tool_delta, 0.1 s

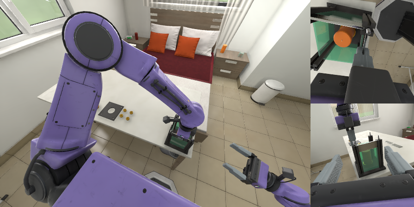R 330 500 115, -77 -4 63, 63 0 77, 94. L 131 526 212, 0 100 0, -42 0 -91, 3. Base. Camera 689, 0 77 63, 100 0 0

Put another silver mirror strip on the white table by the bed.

L500499497500500500501 B500500500
